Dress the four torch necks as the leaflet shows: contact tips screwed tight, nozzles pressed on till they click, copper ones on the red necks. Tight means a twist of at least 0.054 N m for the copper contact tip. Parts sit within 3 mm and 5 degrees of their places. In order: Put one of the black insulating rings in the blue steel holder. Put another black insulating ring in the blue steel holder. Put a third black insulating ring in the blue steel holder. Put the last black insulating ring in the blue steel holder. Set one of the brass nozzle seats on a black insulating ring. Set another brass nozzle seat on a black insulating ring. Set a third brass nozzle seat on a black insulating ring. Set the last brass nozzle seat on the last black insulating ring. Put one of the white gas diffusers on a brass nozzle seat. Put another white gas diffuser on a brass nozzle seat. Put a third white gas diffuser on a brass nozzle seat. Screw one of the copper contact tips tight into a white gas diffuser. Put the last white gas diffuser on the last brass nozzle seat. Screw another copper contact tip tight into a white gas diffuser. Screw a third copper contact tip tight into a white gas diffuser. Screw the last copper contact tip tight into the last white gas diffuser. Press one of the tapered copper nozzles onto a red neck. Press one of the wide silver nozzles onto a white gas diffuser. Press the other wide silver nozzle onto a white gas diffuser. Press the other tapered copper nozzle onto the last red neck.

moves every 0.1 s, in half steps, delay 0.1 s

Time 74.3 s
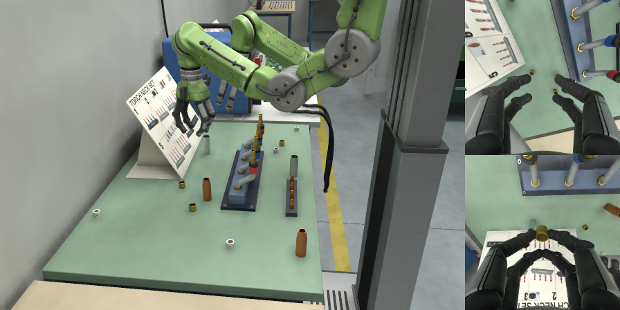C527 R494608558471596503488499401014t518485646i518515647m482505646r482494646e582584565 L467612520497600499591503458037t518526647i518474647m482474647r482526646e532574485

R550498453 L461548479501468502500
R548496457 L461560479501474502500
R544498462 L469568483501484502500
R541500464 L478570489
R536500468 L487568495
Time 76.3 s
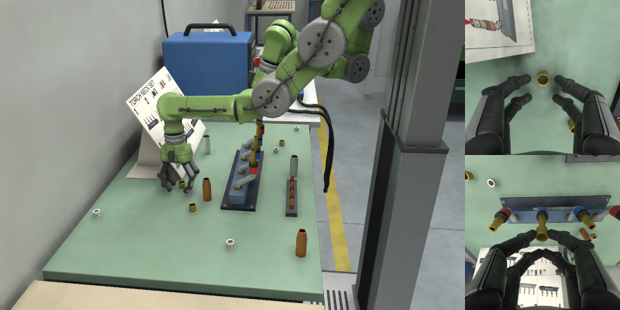C527 R514612540471596502488499401014t518485646i518515647m482505646r482494646e594584572 L454655515497600499598503480037t518526647i518474647m482474647r482526647e525577484

R502498499
hold
hold
hold
L503498500
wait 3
R502502499
R502504499
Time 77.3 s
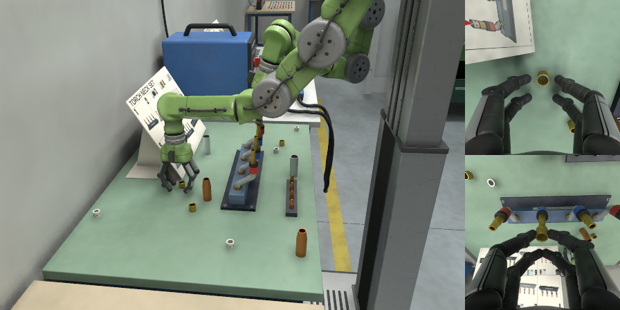C527 R514613540471596502488499401014t518485646i518515647m482505646r482494646e594584572 L454655515497600499598503480037t518526647i518474647m482474647r482526647e525577484

R504506499
R504506499
R503506498
R502508499
R503512500
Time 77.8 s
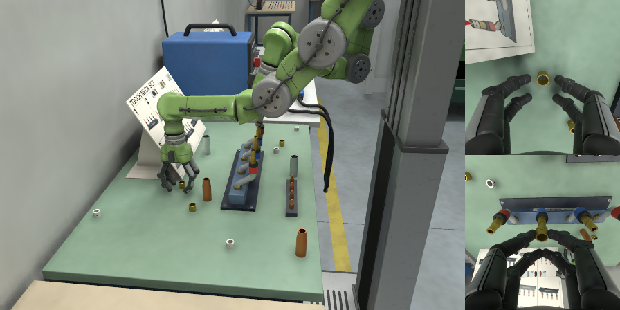C527 R514615540471596502488499401014t518485646i518515647m482505646r482494646e595585572 L454655515497600499598503480037t518526647i518474647m482474647r482526647e525577484

R503514500
R503514500
R503516498
R503514498
R503514498
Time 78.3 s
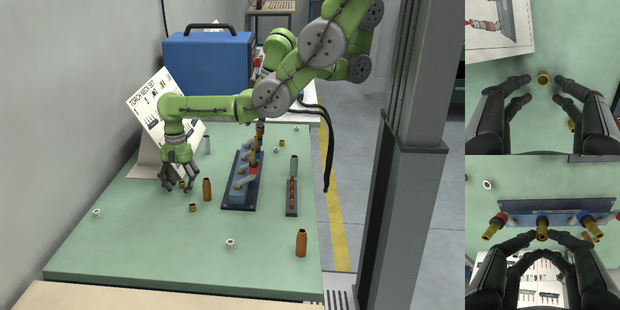C527 R514619540471596502488499401014t518485646i518515647m482505646r482494646e596585573 L454655515497600499598503480037t518526647i518474647m482474647r482526647e525577484

R503514498
R502512499t500513495i500484494
R501510502
R501508502
R502506499
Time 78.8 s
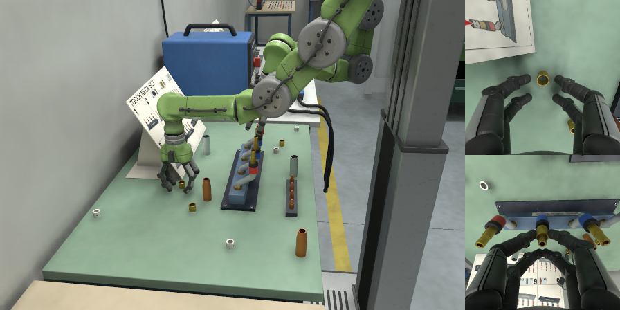C527 R514622540471596502488499401014t518485646i518515647m482505646r482494646e597585574 L454655515497600499598503480037t518526647i518474647m482474647r482526647e525577484

R503506498
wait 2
Rt500509496i500487495m500489495r500511495 L503498500
Rt500503499i500495499m500496499r500504499
Rt500499500i500501500m500501500r500499500
Rt500499500m500501500r500499500
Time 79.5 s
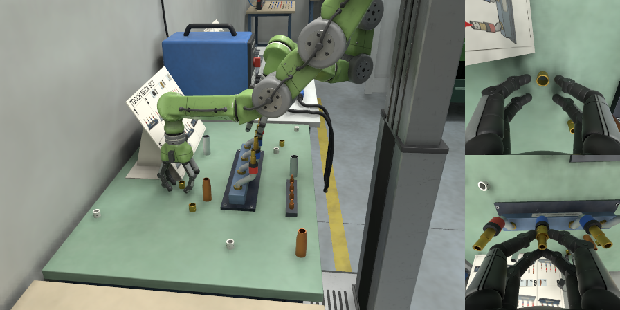C527 R514623540471596502488499401018t518483647i518517647m482507646r482492646e597585574 L455655515497600499598503480037t518526647i518474647m482474647r482526647e525577484

Rt500498500i500502500m500502500r500498500
Rt500498500i500502500m500502500r500498500
Rt500495500i500505500m500507500r500493500
Rt500490500i500510499m500517500r500484500
Ri500508499m500517500r500484500
Rt500496499 Lt500496500i500503500m500503500r500497500
Rt500500499 Lt500494500i500505500m500505500r500495500
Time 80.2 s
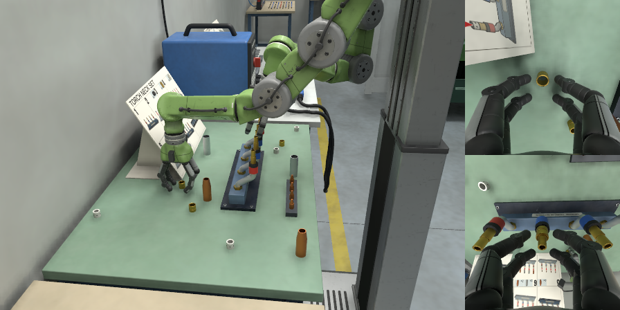C527 R514623540471596502488499401037t518473647i518526646m482524646r482476646e597585574 L455655515497600499598503480036t518526647i518474647m482474647r482525646e525577484

Rt500501500 Li500505500m500505500
Lt500494500i500505500m500505500r500495500
Lt500494500i500505500m500505500r500495500
Ri500499500 Lt500494500i500505500m500505500r500495500
Lt500494500i500505500m500505500r500495500
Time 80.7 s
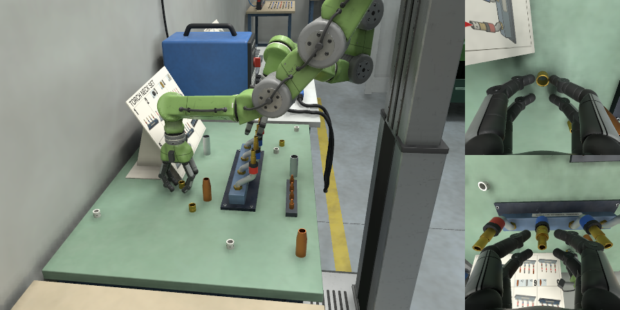C527 R514623540471596502488499401036t518474647i518527646m482526646r482474646e597585574 L455655515497600499598503480019t518516647i518481647m482482647r482518647e525577484

Lt500499500i500501500m500505500r500495500
Lm500505500r500495500
Lt500500499m500505500r500495500
Lm500505500r500495500
Lm500506500r500495500
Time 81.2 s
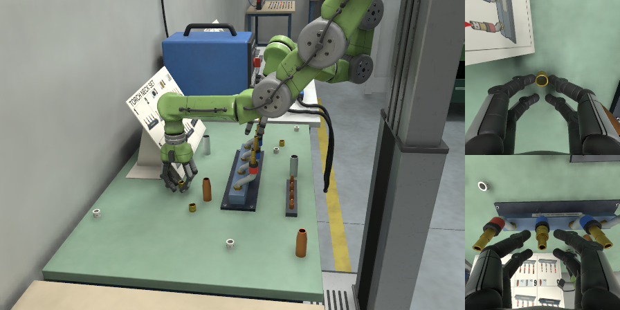C527 R514623540471596502488499401035t518474647i518526646m482526646r482474646e597585574 L455655515497600499598503480019t518516647i518481647m482489647r482511647e525577484

Lm500506500r500495500
R502498499 L502496499m500506500r500495500
R502490499 L500490500t500497499i500505499m500503499r500497499
R503480498 L500484500t500493497i500511496m500508495r500492495
R502472499 L502476499t500489496i500517494m500514492r500486493
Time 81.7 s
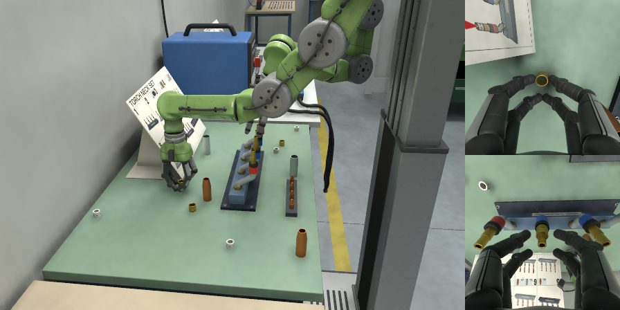C527 R514621540471596502488499401035t518474647i518526646m482526646r482474646e597585574 L454653515497600499598503480017t518515647i518483647m482494647r482507646e525577484

R500468500 L502468499t500488495i500518493m500515492r500485492
R500460500 L502462499500502500500i500517493
R501456502 L503456498500504500500
R501460512 L503450500500512500500
R498470528 L501442502499520498500
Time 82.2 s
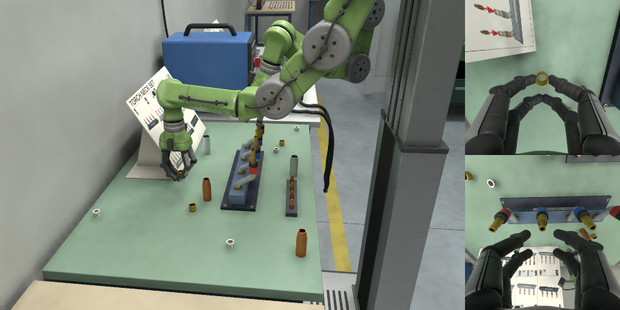C527 R514611541471596502488498401035t518474647i518526646m482526646r482474646e594584572 L455642515496600499597504476015t518515646i518484646m482495646r482506645e527578484

R496486547499500496500 L503438500499526498500
R493498561500500493500 L501436502500532500500
R494502568500500493500 L506440501499536498500
R494500572500500490500 L507440500499536498500
R495498577501500487500 L512444499499536498500
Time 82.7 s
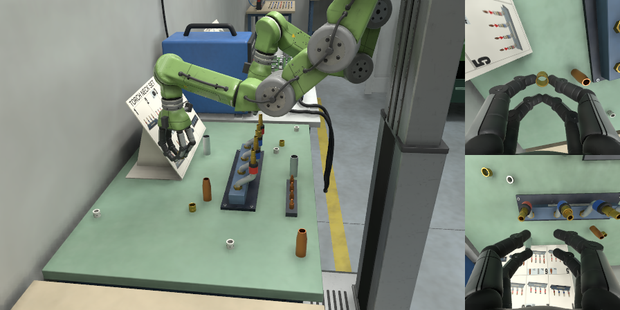C527 R512609557477597500489498401035t518474647i518526646m482526646r482474646e595583566 L456626516496600500586503448015t518515646i518484646m482495646r482506645e527576484

R497500580500502486500 L514450500499536498500
R504512580499502484500 L520454501499536498500
R511526575500500483500 L526454502500536500500
R523544564500500483500 L530460501500534500500
R534558549500500483500 L533468502499534498500
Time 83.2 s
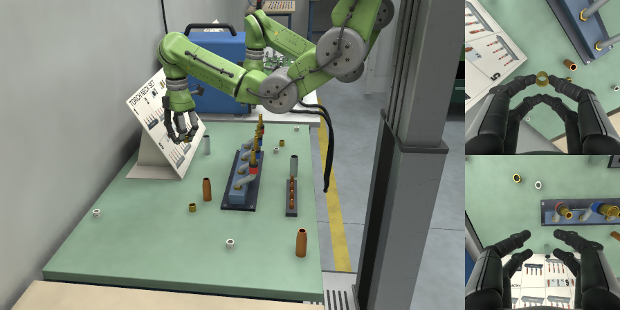C527 R513615578493600498488497401035t518474647i518526646m482526646r482474646e589581562 L462614516496600501564504423015t518515646i518484646m482495646r482506645e530574483

R539564541499500484500 L540474501499536498500
R539562539500500486500 L546480500499536498500
R540558533501500487500 L549484500499536498500
R543552526500500490500 L550486502499536498500
R547550516 L551490503499536498500
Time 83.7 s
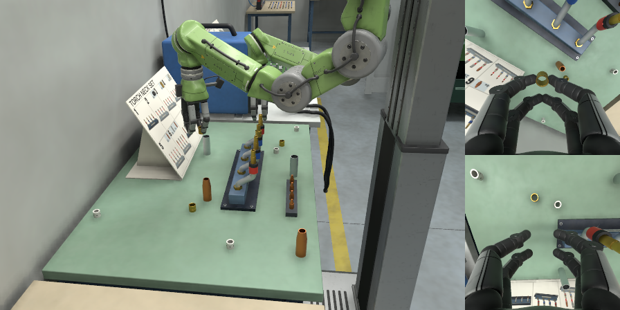C527 R524632588506600497488497401035t518474647i518526646m482526646r482474646e591583560 L474608517497600502535503406015t518515646i518484646m482495646r482506645e539573481

R551550503500500497500 L553494502499534498500
R549544497 L557498504499534498500
R545538495 L559498508500536500500
R537540496 L567498505500534500500
R525542497 L572498501500532497500
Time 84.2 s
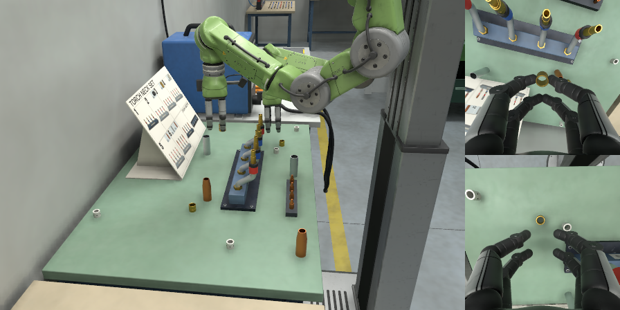C527 R536644589507600496488497401035t518474647i518526646m482526646r482474646e600583554 L490607519497600503502503400015t518515646i518484646m482495646r482506645e550573478

R514540500 L569500501500524497500
R507536503 L559502500499516498500
R503532500 L552502501499508498500
R503528500 L547502501
R503522500 L540504501
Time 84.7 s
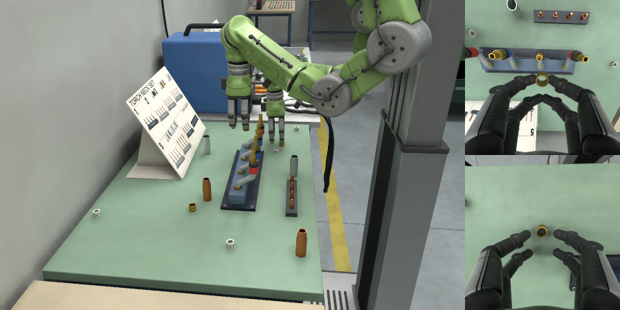C527 R538654589507600497488498401035t518474647i518526646m482526646r482474646e600584553 L506607519498600503489503401015t518515646i518484646m482495646r482506645e561574472

R503516500 L534508503
R502510499 L521510502
R502508499 L510512500
L503510500
R499502498 L502508499
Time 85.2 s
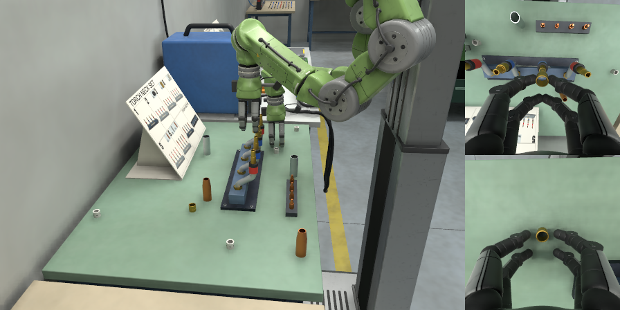C527 R538657589507600497488498401035t518474647i518526646m482526646r482474646e600585553 L511610520499600503489503401015t518515646i518484646m482495646r482506645e563576470

L502506499
L502506499
L502504499
L502502499
Le512460489
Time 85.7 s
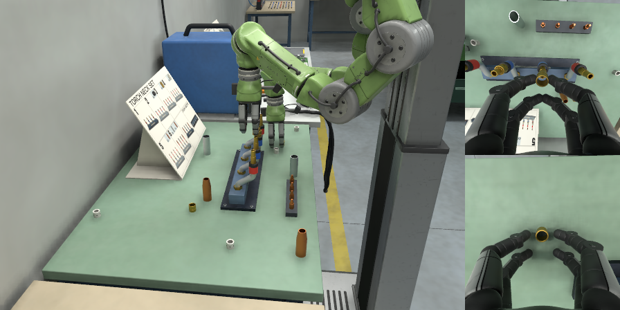C527 R538657589507600497488498401035t518474647i518526646m482526646r482474646e600585553 L511611520499600503489503401015t518515646i518484646m482495646r482506645e563577470

L503500500
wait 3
L499502498
L499504496
L500506497
L500508497t500488495i500515494e505498497
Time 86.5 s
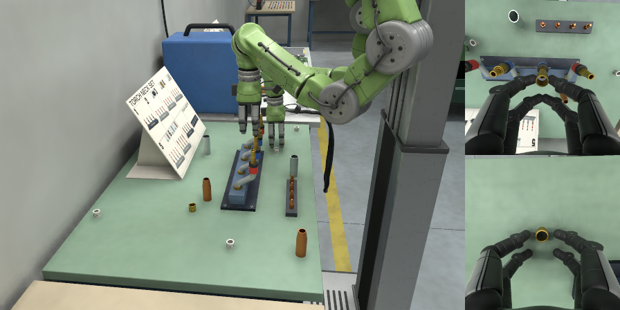C527 R538657589507600497488498401035t518474647i518526646m482526646r482474646e600585553 L511612520499600503489503401015t518515646i518484646m482495646r482506645e564577470

L502510499e505498497
L502510499
L500512500
L500512500
L502516499
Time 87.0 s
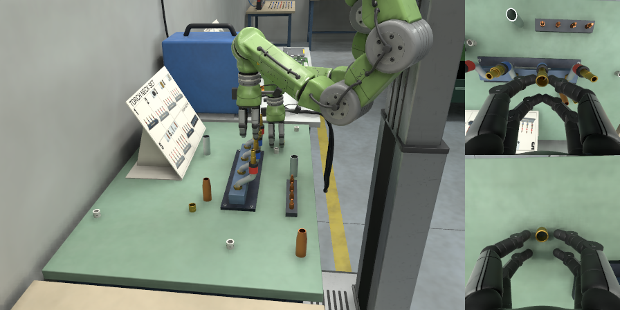C527 R538657589507600497488498401035t518474647i518526646m482526646r482474646e600584553 L511615520499600503489503401015t518514646i518484646m482495646r482506645e564578469

L502518499
L502516499
L502514499
L502514499501502502500
L502514499
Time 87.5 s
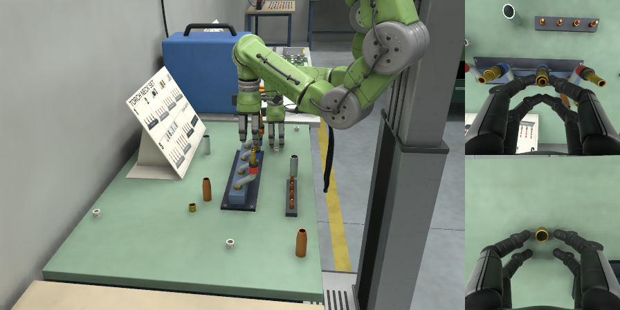C527 R538657589507600497488498401035t518474647i518526646m482526646r482474646e600584553 L511620520499600503489503401015t518514646i518484646m482495646r482506645e565580469

L500510500
L500508500
L502508499
L502508499
hold
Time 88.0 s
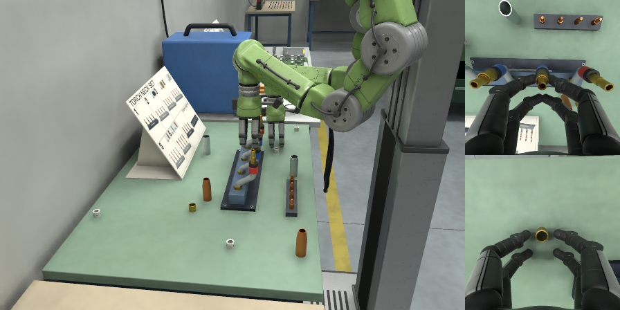C527 R538657589507600497488498401035t518474647i518526646m482526646r482474646e600584553 L511623520499600503488503401014t518514646i518484646m482495646r482506645e565581468

hold
Rt500503500i500498500m500498500r500502500 Lt500491497i500511496m500511495r500489495
Rt500505500i500496500m500495500r500504500 Lt500497499i500504499m500504499r500496499
Rt500505500i500496500r500504500 Lt500501500i500499500m500499500r500501500
Rt500505500i500496500m500495500r500504500 Lt500501500i500499500m500499500r500501500
Rt500505500i500496500m500495500r500504500 Lt500502500i500498500m500498500r500502500
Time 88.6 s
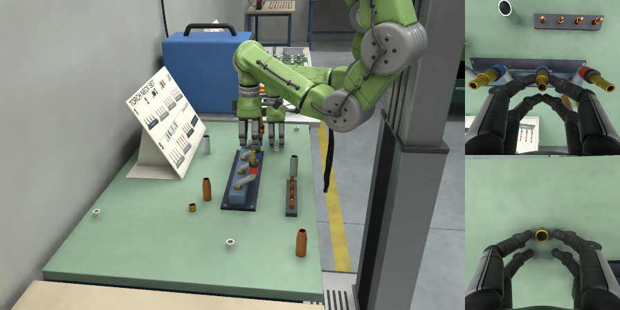C527 R538657589507600497488498401027t518479647i518522646m482522646r482478646e600584553 L511623520499600503488503401017t518516646i518483646m482493646r482507646e565581468

Rt500505500i500496500m500495500r500504500 Lt500502500i500498500m500498500r500502500
Rt500505500i500496500m500495500r500504500 Lt500506500i500494500m500493500r500507500
Rt500505500i500496500m500495500r500504500 Lt500511500i500489500m500483500r500517500
Rt500501500i500499500m500495500r500504500 Lt500508500i500492500m500483500
Rt500499500i500501500m500495500r500504500 Lt500504500i500496500
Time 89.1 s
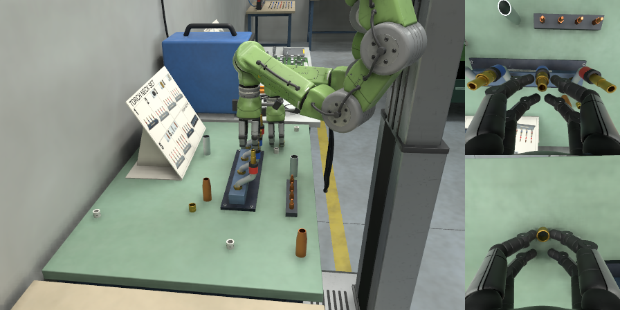C527 R538657589507600497488498401017t518485647i518518647m482515646r482483646e600584553 L511623520499600503488503401033t518524647i518475646m482483646r482517646e565581468

Rm500495500r500504500 Li500501500
Rm500495500r500504500
Rm500495500r500504500 Li500501500r500501500
Ri500499500m500495500r500504500
Rm500495500r500505500
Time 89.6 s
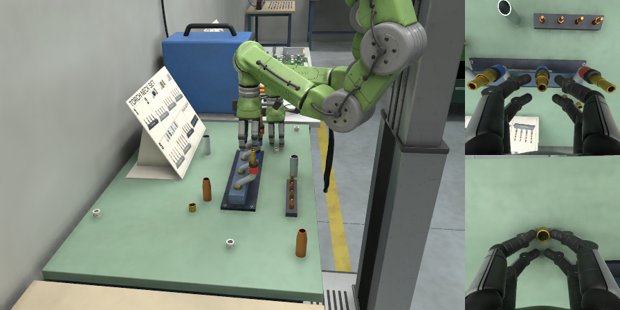C527 R538657589507600497488498401019t518484647i518519647m482508647r482489646e600584553 L511623520499600503488503401036t518526647i518474646m482474646r482525646e565581468

Rr500505500
Rr500505500
R502498499t500503499i500496499m500496498r500503499 L502498499
R502490499t500508497i500489496m500489495r500509495 L502490499
R500482500t500512495i500484494m500483491r500515492 L503480500
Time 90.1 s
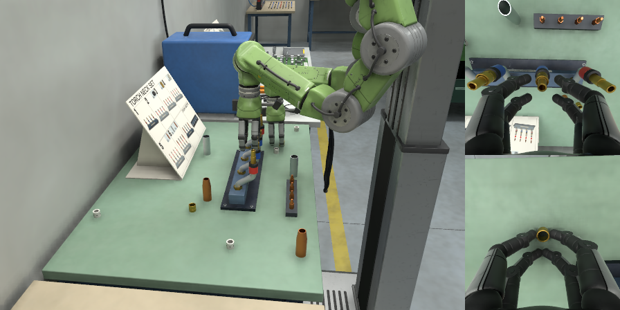C527 R538657589507600497488498401017t518484647i518518647m482505647r482492647e600584553 L511623520499600503488503401036t518526647i518474646m482474646r482525646e565581468

R500476500t500512495i500483493m500482491r500516491 L503472500
R500472500i500484494m500483491r500516492 L502466499
R500466500 L504460499
R500462500 L503458500
R494456502e498500501 L494458495e495464503
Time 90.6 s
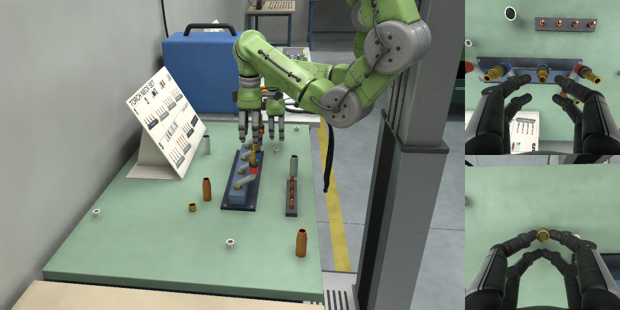C527 R538649589507600497488498401014t518486646i518517646m482504646r482493646e601583553 L511614520498600503488503401036t518526647i518474646m482474646r482525646e564577469

R485454503 L481462487500498500500
R471456501 L466476475498492501500
R458460500 L453492467498486501500
R451456500 L445498460500480503500
R447450498 L442500455499476506500
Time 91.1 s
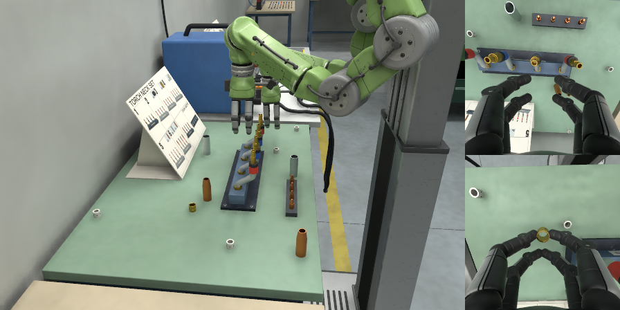C527 R531638589507600497488498401014t518486646i518517646m482504646r482493646e594584558 L503607514498600503496503400036t518526647i518474646m482474646r482525646e561572471

R449444489 L440500452497472507500
R454440483 L439498450499470508500
R461438476 L439500450499468508500
R465436471 L439502455499466508500
R467438470 L439510455497466509500
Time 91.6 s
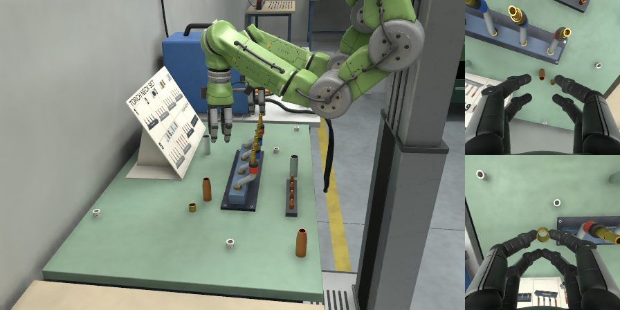C527 R518622585507600497488498401014t518486646i518517646m482504646r482493646e583580563 L485608501492600500523502403036t518526647i518474646m482474646r482525646e554574472

R473446468 L439520455497466509500
R485458457 L441536458497468507500
R496468449500500500500 L448548461497472507500
R507482447 L458560468500478507500
R513492449 L471568476499484506500
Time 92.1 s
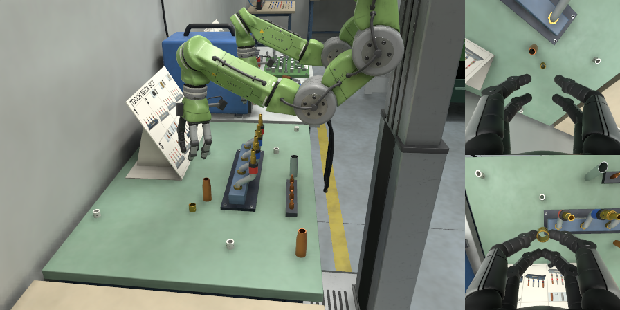C527 R513610574507600498488499401014t518486646i518517646m482504646r482493646e582571564 L469617489487599495550502414036t518526647i518474646m482474646r482526646e546579472

R515496455 L481568484
R514498461 L489566491
R512504468 L492562496
R510510476 L497560500
R505512487 L501554502
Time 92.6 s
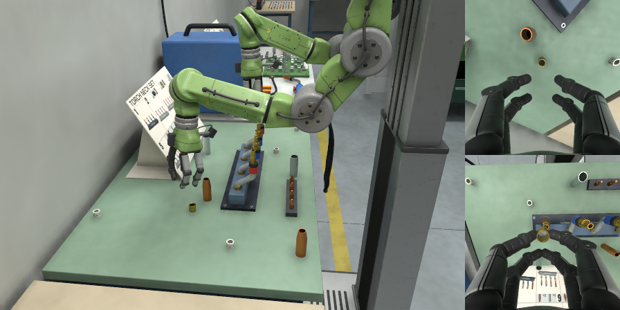C527 R516610563507600498488499401014t518486646i518517646m482504646r482493646e586572564 L464635486486599493555502416036t518526647i518474646m482474646r482526646e545583472

R502514496 L504552502
R500510500 L504544499
R502508499 L506540498501500502500
R503506500 L503534498
R503504500 L502528499
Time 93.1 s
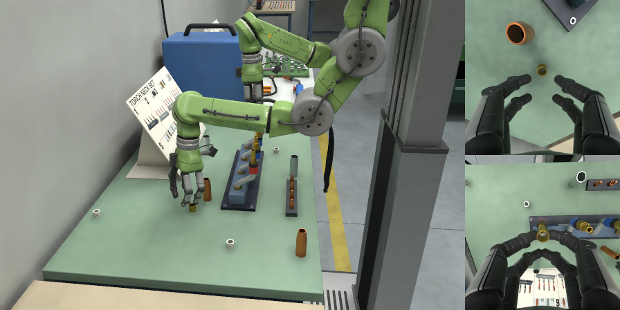C527 R516613562507600497488498401014t518486646i518517646m482504646r482493646e586574564 L464648486486599494555503416036t518526647i518474646m482474646r482526646e546584471

L501522502
L503518500
R501500502 L502512499
L502506499
L503504500
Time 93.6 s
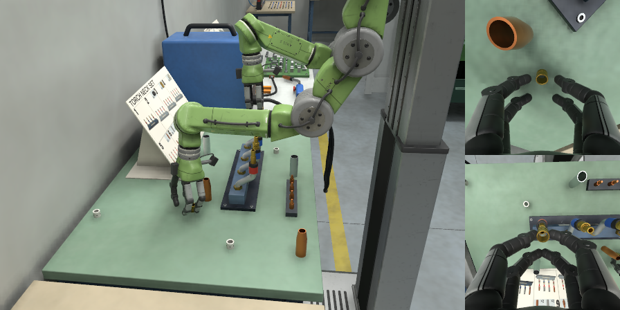C527 R516614562507600497488498401014t518486646i518517646m482504646r482493646e586575564 L464654486486599494555503416036t518526647i518474646m482474646r482526646e546585471

hold
hold
hold
R503500500
R503504500
R502506499
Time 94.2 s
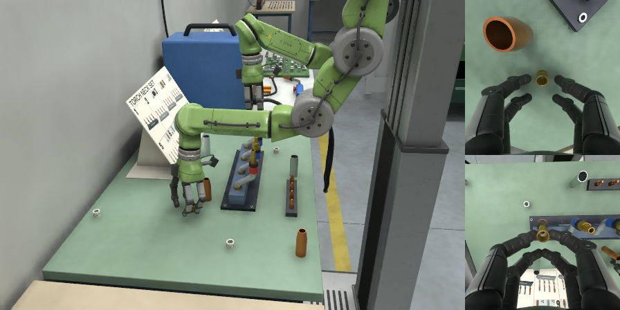C527 R516614562507600497488498401014t518486646i518517646m482504646r482493646e586575564 L464654486486599494555503416036t518526647i518474646m482474646r482526646e546585471

R502508499e500498500
R502508499e503496500
R503510500e503500500
R502514499e503504500 L502500499
R503516498e503504500
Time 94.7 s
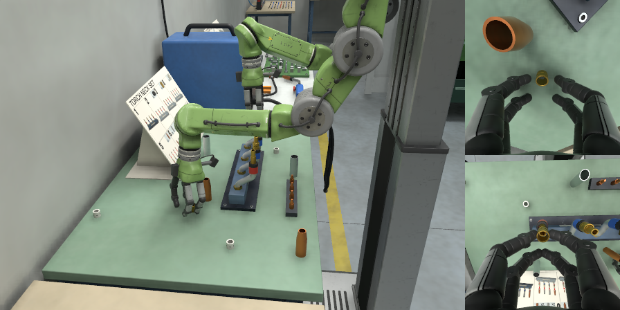C527 R516617562507600497488498401014t518486646i518517646m482504646r482493646e587575564 L464654486486599494555503416036t518526647i518474646m482474646r482526646e546584471

R503516498
R502516499
R501516502
R501516502
R502514499
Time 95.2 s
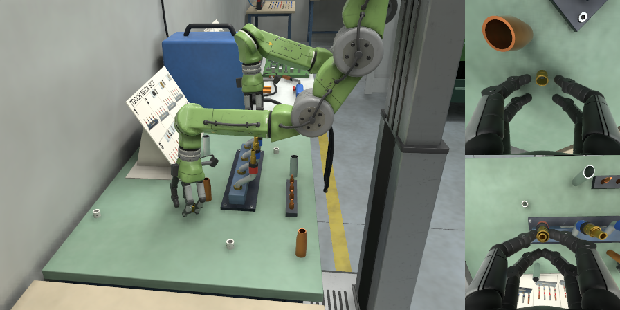C527 R516622562507600497488498401014t518486646i518516646m482504646r482493646e587577564 L464654486486599494555503416036t518526647i518474646m482474646r482526646e546585471

R502512499
R502510499
R500508500
R502506499
R502504499
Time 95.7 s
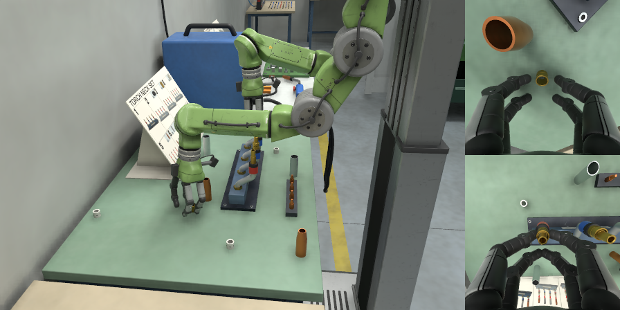C527 R516625562507600497488498401014t518486646i518516646m482504646r482493646e588579564 L464654486486599494555503416036t518526647i518474646m482474646r482526646e546585471

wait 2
Rt500508497i500488496m500488494r500512495
Rt500503499i500496499m500496498r500504498
Rt500499500i500501500m500501500r500499500 L501500502
Rt500499500i500501500m500501500r500499500
Rt500498500i500502500m500502500r500498500
R503500500t500498500i500502500m500502500r500498500
Rt500494500i500506500m500507500r500493500
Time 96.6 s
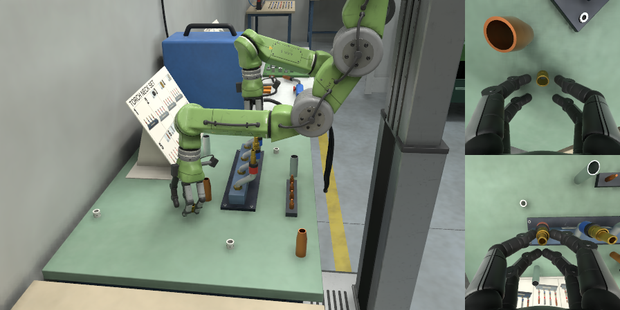C527 R516625562507600497488498401019t518484646i518518646m482506647r482491646e588579564 L464655486486599494555503416036t518526647i518474646m482474646r482526646e546585472

Rt500489500i500511500m500518500r500485500
Rt500492500i500509500m500518500r500486500
Rt500496500i500504500
Ri500499500r500495500
hold
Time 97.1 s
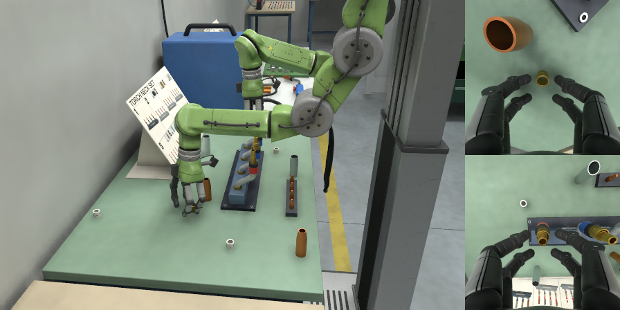C527 R516625562507600497488498401038t518474646i518528646m482524647r482476646e588579564 L464655486486599494555503416036t518526647i518474646m482474646r482526646e546585472

Lt500497500i500502500m500502500r500498500
Lt500495500i500505500m500504500r500496500
Lt500495500m500504500
Lt500495500i500505500m500504500r500496500
Lt500495500i500505500m500504500r500496500
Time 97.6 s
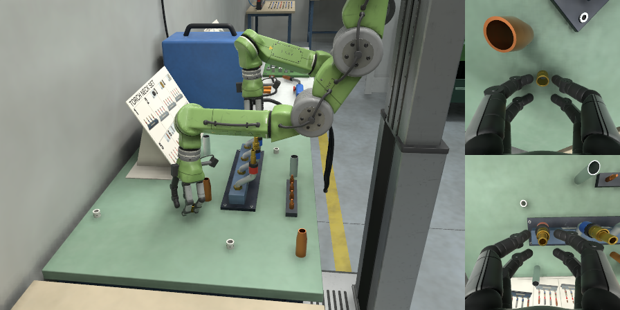C527 R516625563507600497488498401036t518474647i518526646m482526647r482475646e588579564 L464655486486599494555503416026t518521647i518479646m482478646r482522646e546585472

Lt500495500i500505500m500504500r500496500
Lt500495500i500505500m500504500r500496500
Lt500495500i500505500m500504500r500496500
Lt500501500i500500499m500504500r500496500
Lt500501500i500500499m500504501r500496501
